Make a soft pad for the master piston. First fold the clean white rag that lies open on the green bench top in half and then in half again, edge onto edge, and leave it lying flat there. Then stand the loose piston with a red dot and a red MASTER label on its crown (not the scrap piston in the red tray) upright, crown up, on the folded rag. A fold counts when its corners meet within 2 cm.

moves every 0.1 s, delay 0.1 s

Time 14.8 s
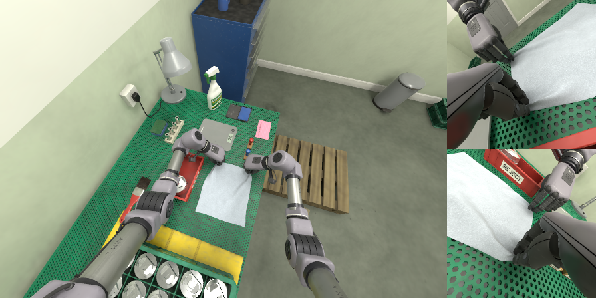C564 R535698317500600500406500534000t515538626i521552626m505550627r489540566l473538559e562642234 L492698329500600500402500520000t515461626i521446626m505448627r489460566l473462559e447631264 E506563

R495480484501500500500t507544476i498477489m500480487l500500497 L497480485501500499500t502481494i499509497m500509496r500500499l500500499
R495484489r500500497 L498484490t504467486i499516493m500517492r500500497l500500497
Rt507541477r500500497l500500498 Lt507454475i498522489m500522487
Rl500500498 Lt507454475r500500497
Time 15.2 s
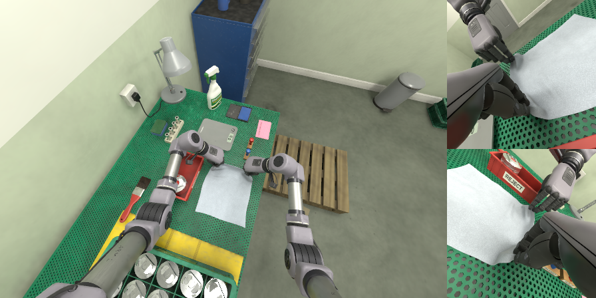C564 R533691312500600502406499534000t514541625i521551626m505550626r489540563l473538557e561644228 L491691324501600502402501520000t515461626i521449626m505451626r489460565l473462558e446636256 E506563

Rr500500497l500500498 L500500501t506454475r500500497l500500498
Rl500500498 Ll500500498
Rr500501497l500501498 Lr500500497l500500498
Rr500501497l500501498 Lt506456476r500499497l500500498
